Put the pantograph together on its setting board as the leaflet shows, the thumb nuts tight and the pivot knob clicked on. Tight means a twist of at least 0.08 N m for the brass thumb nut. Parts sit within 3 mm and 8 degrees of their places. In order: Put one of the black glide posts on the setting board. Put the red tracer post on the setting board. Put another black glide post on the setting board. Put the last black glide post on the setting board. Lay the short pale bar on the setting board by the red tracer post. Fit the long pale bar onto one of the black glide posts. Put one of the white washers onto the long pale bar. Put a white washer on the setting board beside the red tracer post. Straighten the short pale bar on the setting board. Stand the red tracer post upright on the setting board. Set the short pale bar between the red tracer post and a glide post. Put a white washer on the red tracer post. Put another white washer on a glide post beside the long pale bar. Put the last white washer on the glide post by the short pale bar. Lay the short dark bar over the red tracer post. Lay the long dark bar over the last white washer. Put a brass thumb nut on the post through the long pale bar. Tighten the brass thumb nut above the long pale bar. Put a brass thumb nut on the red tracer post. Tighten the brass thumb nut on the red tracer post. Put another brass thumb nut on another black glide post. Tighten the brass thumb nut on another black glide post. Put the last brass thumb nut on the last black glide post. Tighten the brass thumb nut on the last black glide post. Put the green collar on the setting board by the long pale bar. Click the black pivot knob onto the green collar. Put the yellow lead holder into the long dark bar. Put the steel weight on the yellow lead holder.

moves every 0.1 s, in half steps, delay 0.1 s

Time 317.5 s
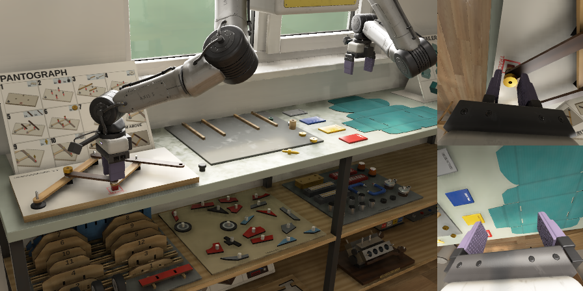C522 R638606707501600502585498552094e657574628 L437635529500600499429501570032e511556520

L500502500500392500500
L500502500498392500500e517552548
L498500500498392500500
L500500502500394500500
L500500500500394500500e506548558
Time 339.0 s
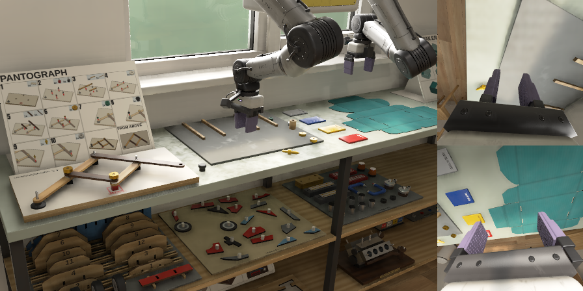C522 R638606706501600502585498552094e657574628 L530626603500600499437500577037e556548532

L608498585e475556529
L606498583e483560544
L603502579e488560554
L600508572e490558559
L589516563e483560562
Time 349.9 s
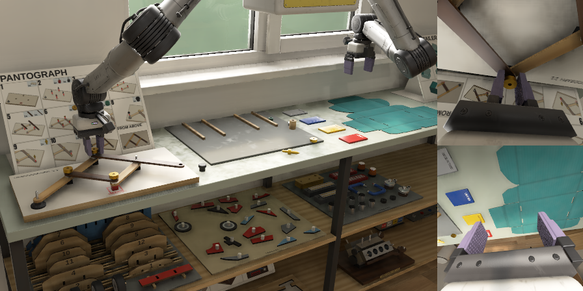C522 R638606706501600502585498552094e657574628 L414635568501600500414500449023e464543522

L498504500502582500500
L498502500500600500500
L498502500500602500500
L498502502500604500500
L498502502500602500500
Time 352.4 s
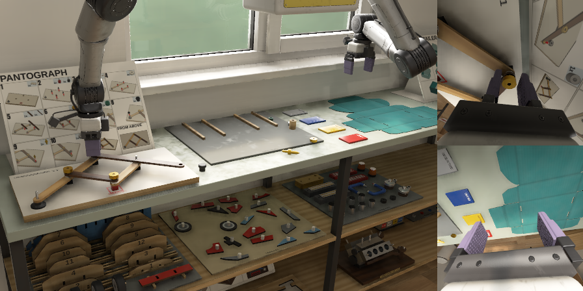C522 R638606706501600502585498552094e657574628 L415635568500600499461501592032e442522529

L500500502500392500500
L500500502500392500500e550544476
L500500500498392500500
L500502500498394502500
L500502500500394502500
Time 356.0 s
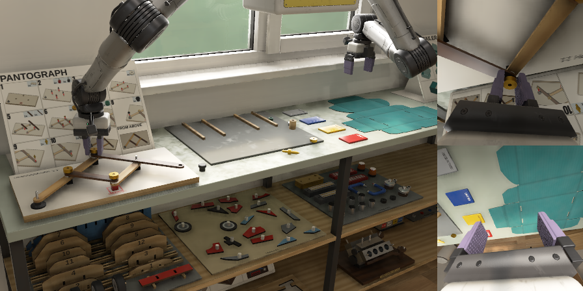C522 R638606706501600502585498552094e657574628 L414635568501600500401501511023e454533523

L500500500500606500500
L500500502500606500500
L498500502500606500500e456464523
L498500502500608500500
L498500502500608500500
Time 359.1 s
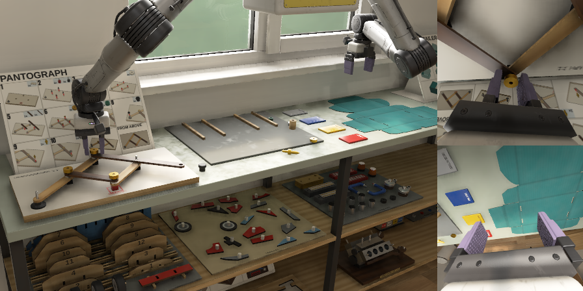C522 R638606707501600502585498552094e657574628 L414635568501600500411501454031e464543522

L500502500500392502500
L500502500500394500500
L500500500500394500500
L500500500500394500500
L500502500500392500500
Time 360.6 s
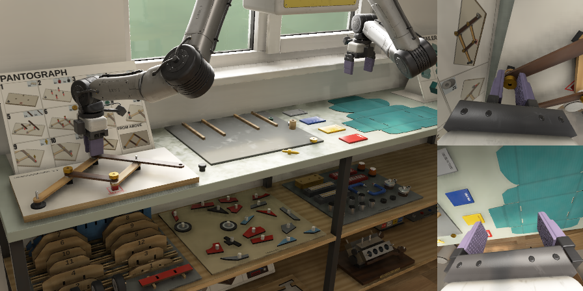C522 R638606707501600502585498552094e657574628 L414635567500600501557501418024e482564530

L498500500500602500500
L500500502500608500500
L500500502500608500500
L500500502500608500500
L500500502500606500500
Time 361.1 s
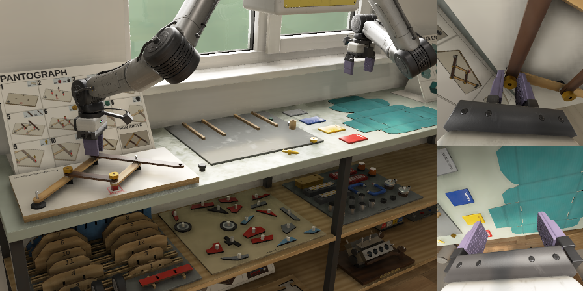C522 R638606706501600502585498552094e657574628 L413635568500600500468500405023e471551523

L500500502500606500500
L500500500502608498500
L500500500502608498500
L500500500500606500500
L498500502500606500500
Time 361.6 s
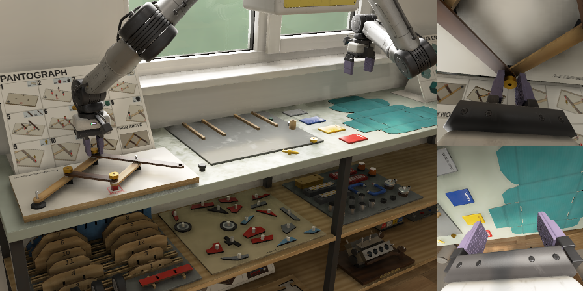C522 R638606706501600502585498552094e657574628 L414635568501600500404501473023e459538522

L498500500500608500500
L498500500500608500500
L498500500500608500500
L498500502500606500500
L498498502500606500500
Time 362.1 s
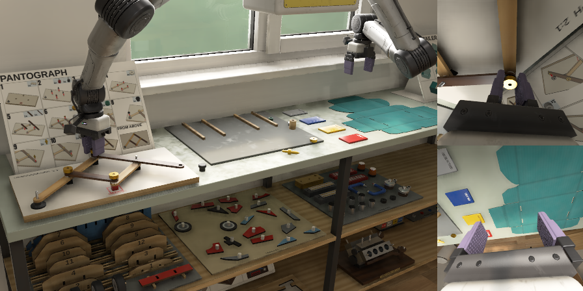C522 R638606706501600502585498552094e657574628 L414635568501600499424502564023e446526526

L500498500500608500500
L500500500502608500500
L500500502502606500500e463472530
L500500502500606500500
L498500502500600500514
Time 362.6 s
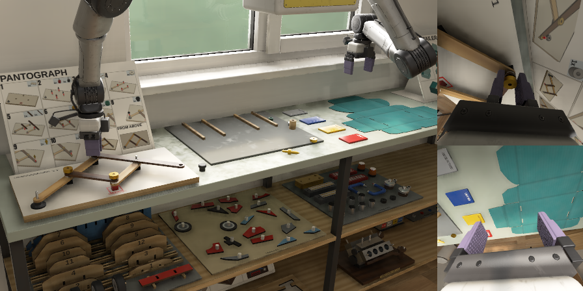C522 R638606706501600502585498552094e657574628 L415635567500600499510501600023e435517534

L498500502500564500508
L500500500500524500500
hold
hold
hold
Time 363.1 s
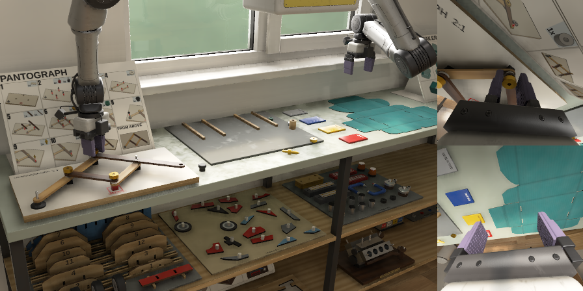C522 R638606707501600502585498552094e657574628 L415636567499600499546502589031e432515537

L500500500500492500500
L500500500500456500500e514510484
L500500500500418500500
L502500500500398500500e540532463
L500500502500394500500
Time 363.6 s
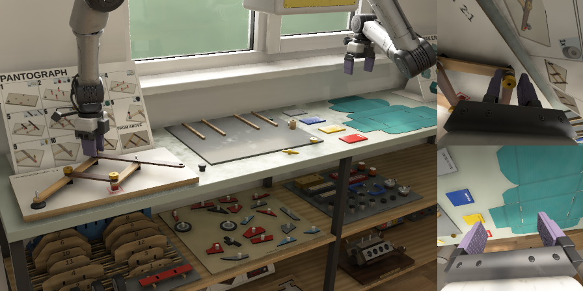C522 R638606706501600502585498552094e658574628 L415635567500600498509502600031e437519532

L500500502500392500500
L500500502500392502500
L500500500500394502500
L500500500500394502500
L500500500500392500500
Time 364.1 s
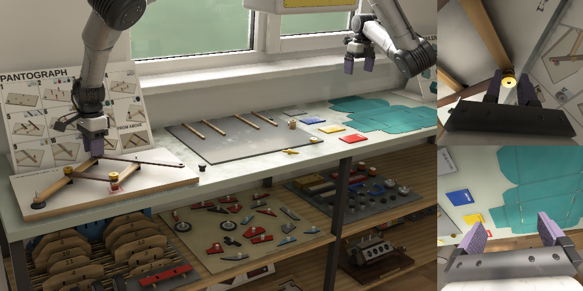C522 R638606706501600502585498552094e657574628 L414635568501600499417501556031e449528525

L498502500500392500500
L498502500500394500500
L500500500500394502500e551550490
L500500500500392500500
L500500500500392500500
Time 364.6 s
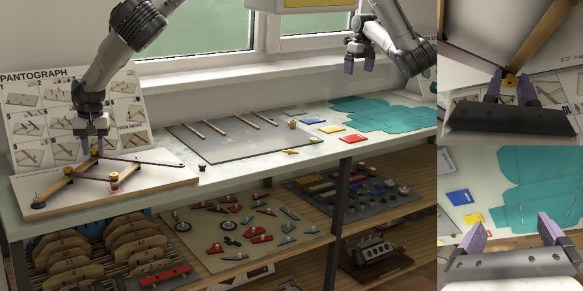C522 R638606707501600502585498552094e657574628 L414635568501600500404501471031e462541522

L500500500500394500500
L502500500500394500500
L502502500500394500500
L500502500498394502500
L500502500498392502500
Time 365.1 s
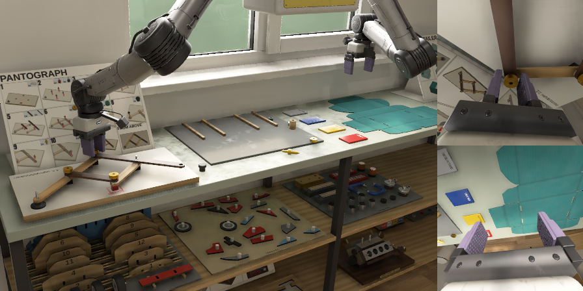C522 R638606706501600502585498552094e657574628 L413635568501600501469501405031e474553524

L500500502500394500500
L500500500500394500500
L500498500500400500469
L500500500500436500500
L500500500500476500500
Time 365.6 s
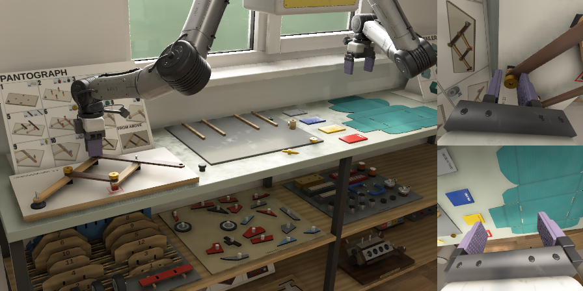C522 R638606707501600502585498552094e657574628 L413635567500600501558501418031e484566532

hold
hold
hold
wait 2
L498500500500542502500
L498500500500586500500
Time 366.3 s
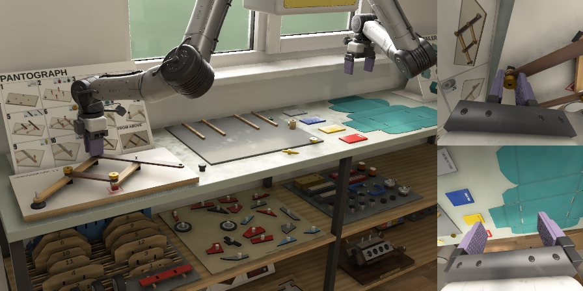C522 R638606707501600502585498552094e657574628 L413635567500600501559500419024e483564531

L498498498500606500500
L500498500500608500500
L500498500500608500500
L500500500500608500500
L498500500500606500500
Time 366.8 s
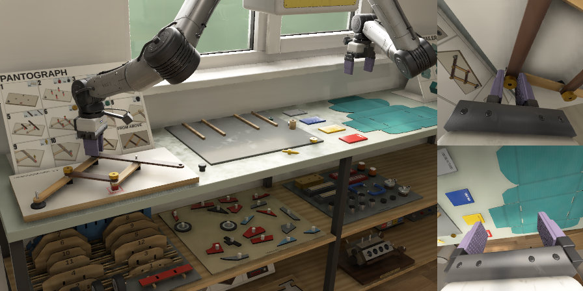C522 R638606706501600502585498552094e657574628 L413635568500600500468500405024e472551523

L498498500500606500500
L500498500500608500500
L500500500500608500500
L500500500500606500500
L500500500500606498500
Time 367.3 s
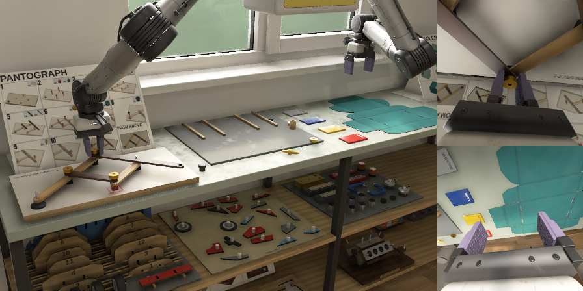C522 R638606706501600502585498552094e657574628 L414635568501600500404501473024e459538522

L500500500500606500500
L498500500500606500500
L498500500500608500500
L498500500500608500500
L498500502500606500500
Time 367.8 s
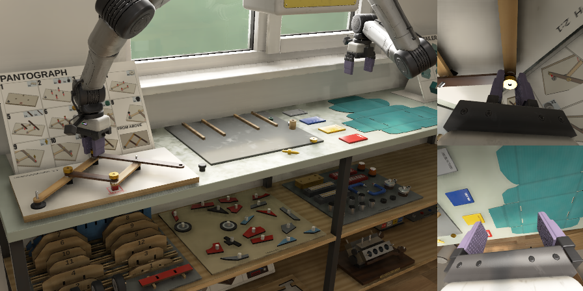C522 R638606706501600502585498552094e657574628 L415636568501600499423501564024e446526526

L498500502500606500500
L498500502500606500500
L498500502500608500500e463470530
L498500502502608500500
L500500502502600500514
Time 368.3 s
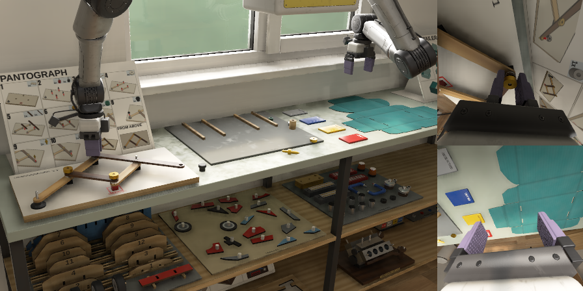C522 R638606706501600502585498552094e657573628 L415636567500600498510502599024e435517534

L500500502500564500508
hold
hold
L500500500500492500500
L500500500500456500500
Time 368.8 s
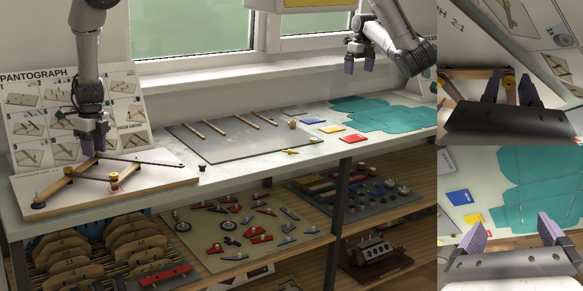C522 R638606707501600502585498552094e657574628 L415636567500600499546502589032e432516537

L500500500500418500500e529520471
L502500498500396500500
L502500498500392500500
L500500500500394502500
L500502502500394502500
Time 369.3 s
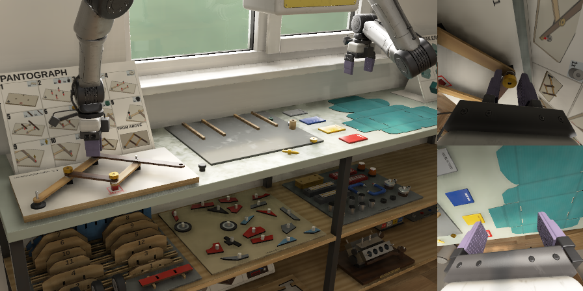C522 R638606706501600502585498552094e658574628 L415635568501600499470501595032e441522529

L500502500500394500500e551544470
L500500500500392500500
L500500500500392500500
L498500500500394502500
L498500500500394502500
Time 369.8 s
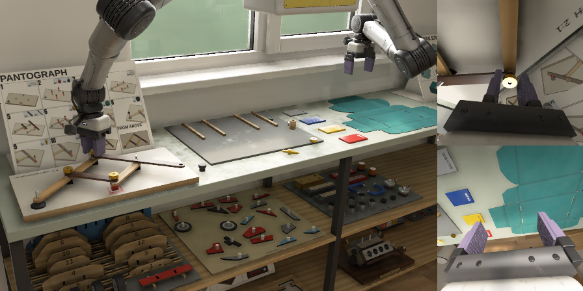C522 R638606707501600502585498552094e658574628 L414636568501600500404501529032e454533523

L500500500500394500500
L500500500500392500500
L500500500500392500500
L500500500500394500500
L500502500500394500500
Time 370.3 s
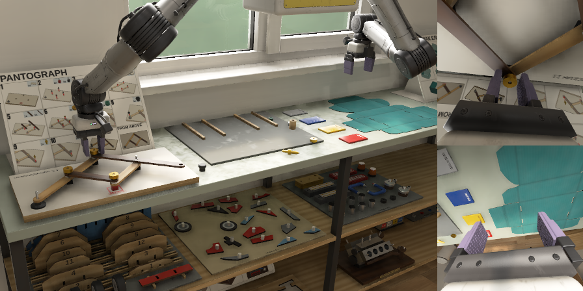C522 R638606707501600502585498552094e658574628 L413635568501600501422501437032e466545522

L500500500498394500500
L502500500498392500500
L500500502500392502500
L500502502500394502500
L500500500500394500500
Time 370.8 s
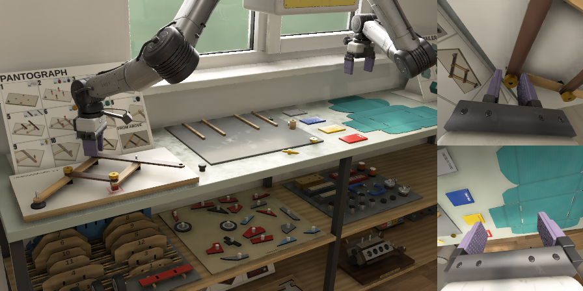C522 R638606706501600502585498552094e658574628 L413635567500600501508501400032e478559527

L500500500500400500468
L500500500500436500500
hold
L498500498
hold
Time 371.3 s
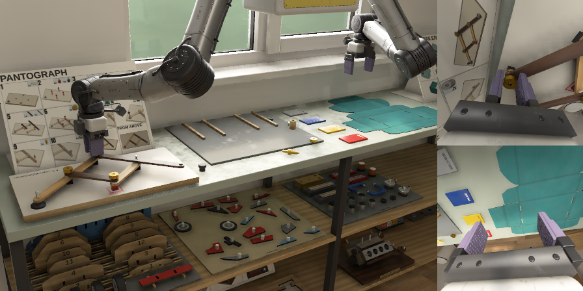C522 R638606707501600502585498552094e658574628 L413636567500600501561500421024e484566532

hold
hold
hold
L498500500500544502500
L498500500500590502500
L498500498500610500500
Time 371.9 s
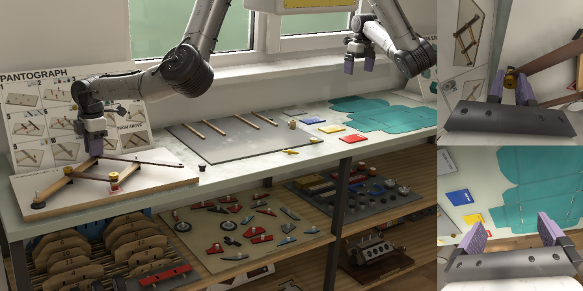C522 R638606707501600502585498552094e658574628 L413636567500600501543501410024e480561528

L498500500500612500500
L498500500500612500500
L500500502500612500500
L500500502500612500500
L500500502500612500500
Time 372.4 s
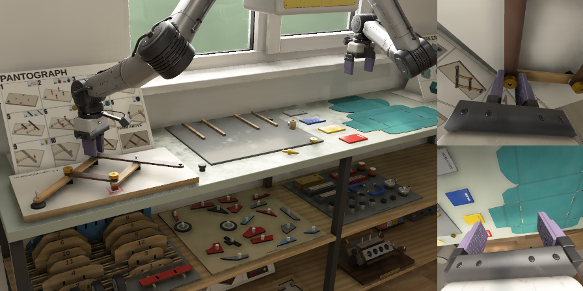C522 R638606706501600502585498552094e658574628 L413636568501600500447501415024e468547522

L500500502500612500500
L500500502500612500500
L500500502500612500500
L500502502500610500500
L500502502500610500500
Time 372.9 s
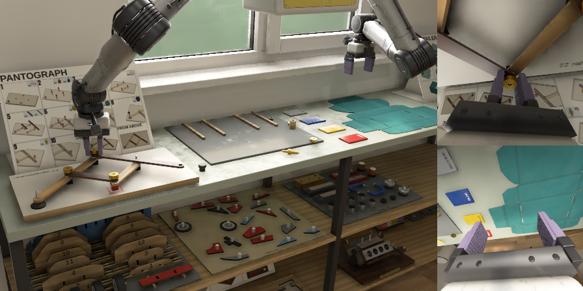C522 R638606706501600502585498552094e658574628 L414636568501600499400501501024e455534523

L500500502500606500500
L500500502500582500500
L500502502500554500500
L500500502500538500500
L500500502502536500500
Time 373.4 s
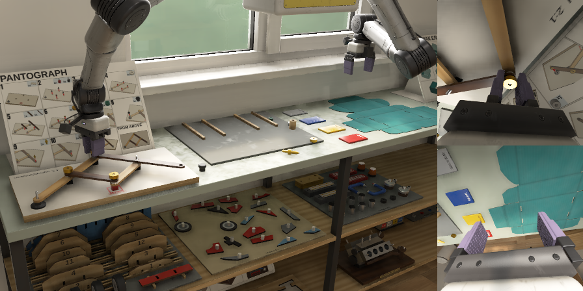C522 R638606706501600502585498552094e658574628 L415636568501600498426502567024e446526526

L500500502502536500500
L498500502500534500500
L498500502500528500500
L498500502500518500500
L500500502502514502500
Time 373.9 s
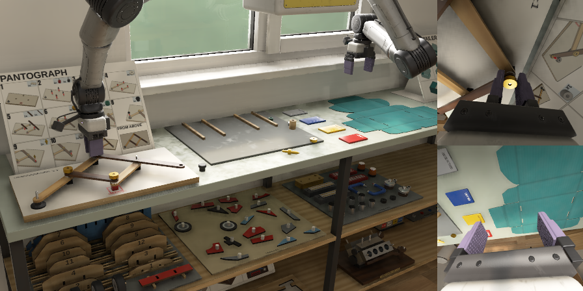C522 R638606706501600502585498552094e658574628 L415636568501600498448502585024e442523528

L500500504502512502500
L500502504500512500500
L498502504500514500500
L498502502500514500500
L500502502502512500500
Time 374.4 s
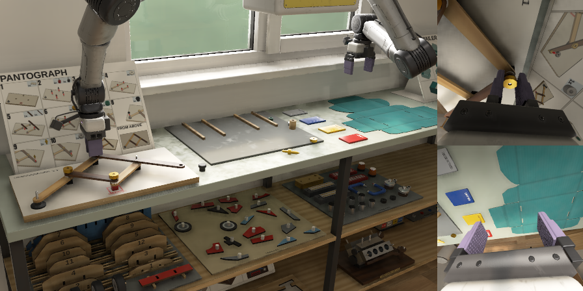C522 R638606706501600502585498552094e658574628 L415636568500600498457502590024e441522529

L500502502502512500500
L498502502500514500500
L498502502500514500500
L498502502500514500500
L500502500502522502500e500500500
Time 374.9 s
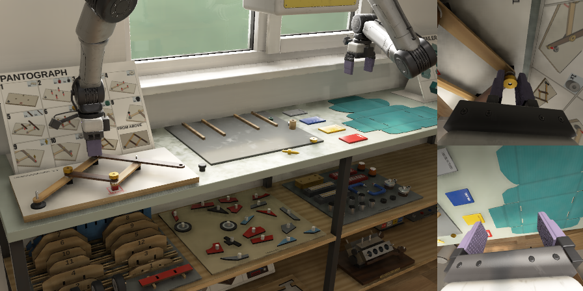C522 R638606706501600502585498552094e657574628 L415636568501600498468502595024e440521531

L500502500502530502500
L500502500500534500500
L500500502500536500500
L500500502500538500500
L500500502500490500500
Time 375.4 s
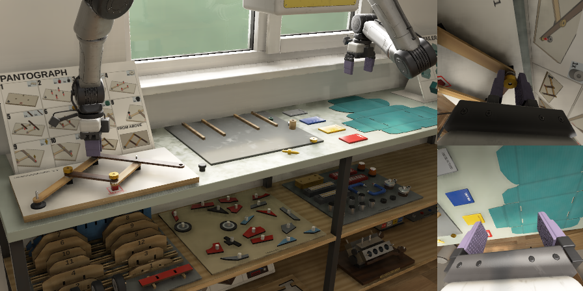C522 R638606706501600502585498552094e657574628 L415636567500600499494501600023e437519532

hold
hold
hold
hold
L500500500500504500500
L500502500500510500500
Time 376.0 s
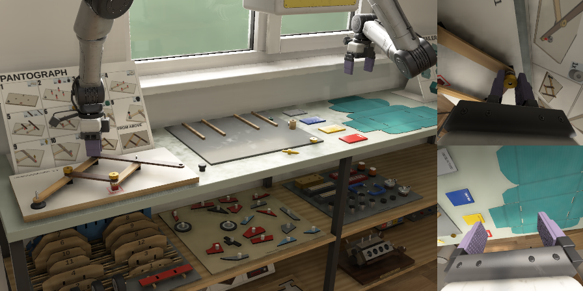C522 R638606706501600502585498552094e658574628 L415636567500600498487502599023e438520532

L500500500500512500500
L500500502500510500500
hold
hold
L500500502502502500514
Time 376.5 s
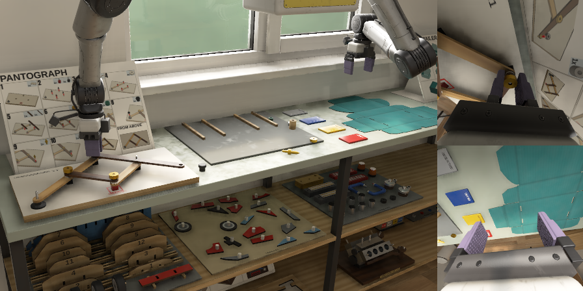C522 R638606706501600502585498552094e657574628 L415636567500600498494502600023e437519533

L500500502502502500511
hold
hold
L500500500500500500500
hold
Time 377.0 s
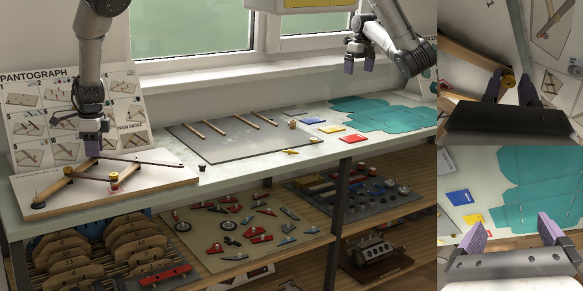C522 R638606706501600502585498552094e658574628 L415636568500600499495501600034e437519533

hold
L500496500
L500490500
L500484500e501486494
L500480500e509490487
L506482501e516498482
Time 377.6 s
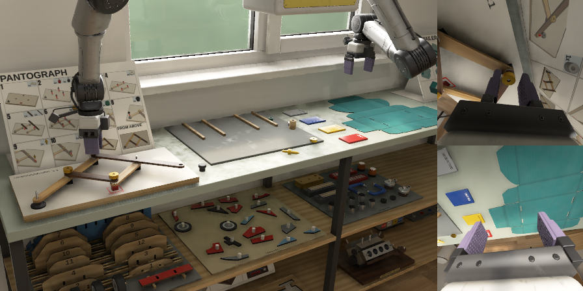C522 R638606707501600502585498552094e658574628 L415633568500600499495501600034e437517531

L511484507500500500503e524506477
L524482517e533514470
L541476530500498500500e544518463
L565474541e564538457
L582476551500496500500e584564457
